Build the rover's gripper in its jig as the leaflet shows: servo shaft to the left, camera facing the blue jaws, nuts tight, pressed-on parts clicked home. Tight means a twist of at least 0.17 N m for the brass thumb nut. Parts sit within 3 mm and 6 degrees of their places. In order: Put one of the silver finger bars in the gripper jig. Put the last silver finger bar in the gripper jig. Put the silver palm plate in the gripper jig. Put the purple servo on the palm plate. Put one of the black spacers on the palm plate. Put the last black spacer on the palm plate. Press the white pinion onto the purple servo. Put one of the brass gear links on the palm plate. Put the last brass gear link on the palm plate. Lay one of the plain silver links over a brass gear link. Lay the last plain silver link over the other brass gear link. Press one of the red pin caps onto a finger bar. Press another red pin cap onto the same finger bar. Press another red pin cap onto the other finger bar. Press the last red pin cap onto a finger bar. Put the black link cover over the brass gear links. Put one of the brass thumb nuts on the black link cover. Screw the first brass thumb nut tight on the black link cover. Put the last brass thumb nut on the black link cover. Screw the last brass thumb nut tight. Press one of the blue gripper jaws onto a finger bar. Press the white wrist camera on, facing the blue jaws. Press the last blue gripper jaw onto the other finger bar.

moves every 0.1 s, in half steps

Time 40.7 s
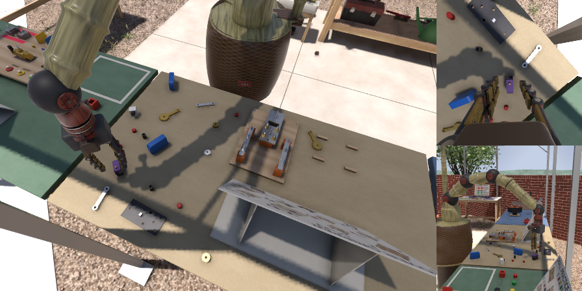C557 R427647327500600500408500460048e479520399

R488538529
R490546528500500500500
R494534514
R502520506
hold
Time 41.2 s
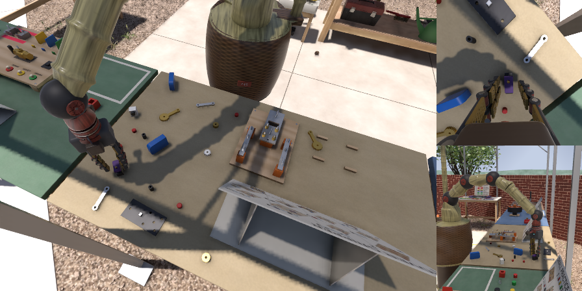C557 R424656331500600500408501460037e476524399

hold
R502494501500500500475
hold
hold
hold
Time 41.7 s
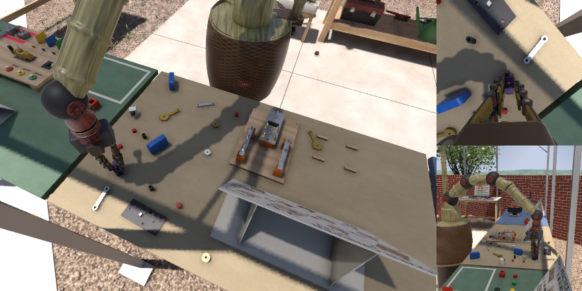C557 R424656331500600500408500460020e476524399

hold
hold
hold
hold
hold
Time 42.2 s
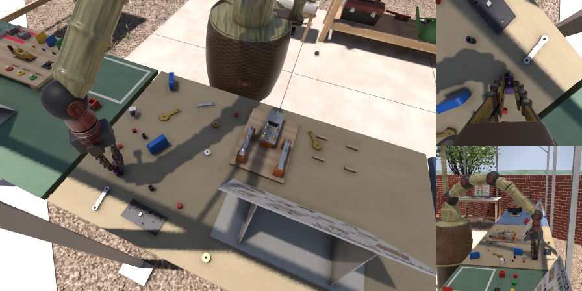C557 R424656331500600500408500460019e476524399

hold
hold
hold
R504496505
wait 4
R502468501
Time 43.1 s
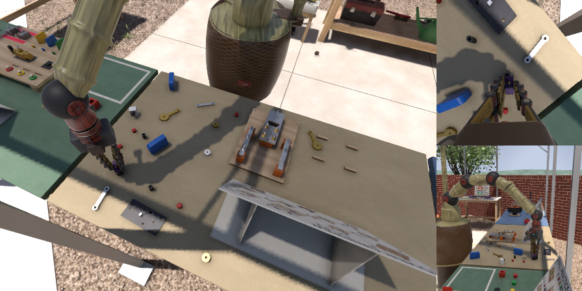C557 R425656331500600500408501460019e476524399

R502442501
R507432504
R522450512500496500500
R550464518500492500500
R579468526500488500500
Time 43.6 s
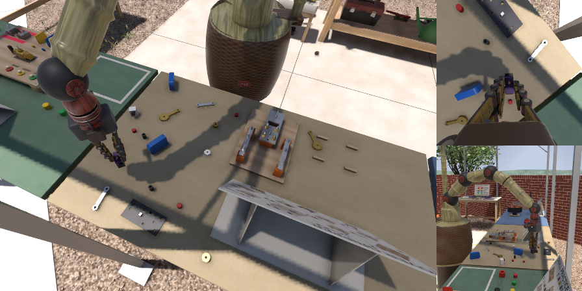C557 R431644334500600500410500456019e480514403

R607470536502484499500
R624472544502480499500
R629474546502480499500
R630476548501480498500
R629478546501478498500
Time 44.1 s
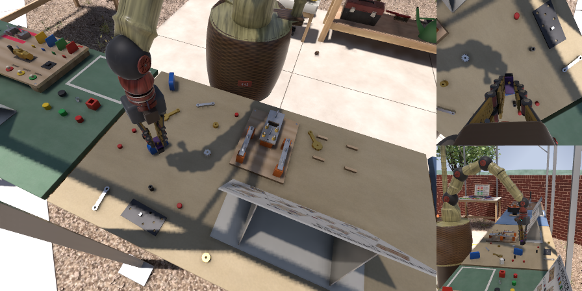C557 R462638345499600500419499442019e497496410

R631480546501476498500
R633480545501476498500
R634480547501476498500
R632482548501476498500
R631484546499476498500
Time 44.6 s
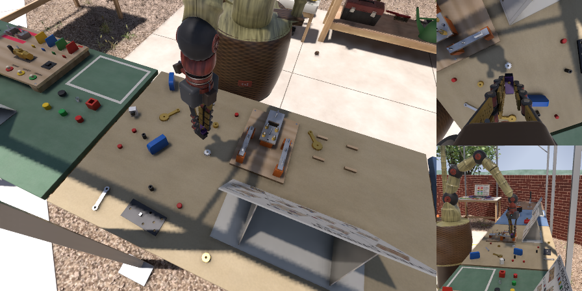C557 R495634356499600500433499426019e515484419

R631484546501476498500
R634484547501476498500
R633486545501478498500
R631488546501478498500
R631488546501480498500
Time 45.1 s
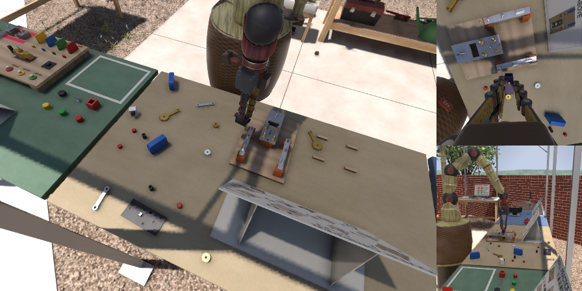C557 R528631368499600500449499414019e532477428

R629490546501480498500
R622494544501482498500
R611498541501482496500
R583506531501486496500
R552516520
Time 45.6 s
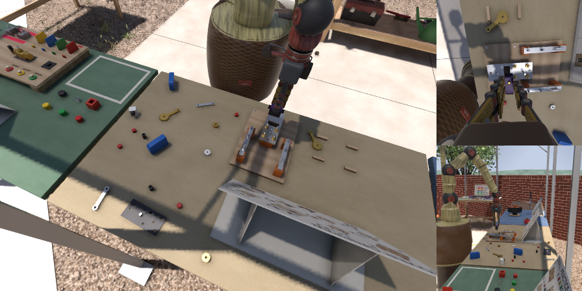C557 R554631377499600500461499408019e544474434

R523532508501498498500
R507544502
R500540500
R498528501
R498514501
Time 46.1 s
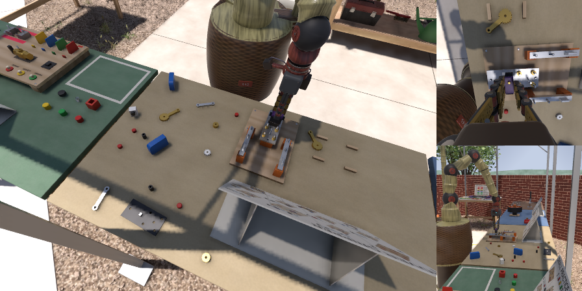C557 R557641377500600501462500408019e547479427

R497508505
R499504502
R499502502
hold
hold
hold
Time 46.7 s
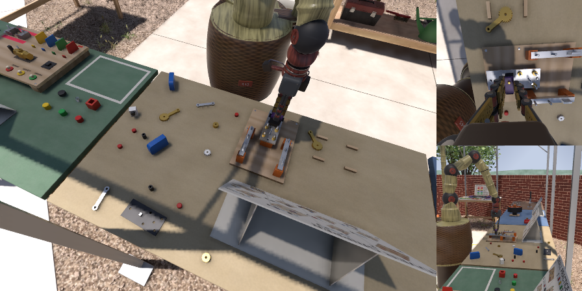C557 R557642378500600500462500408019e547480426

hold
hold
R494498502
hold
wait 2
R498498501
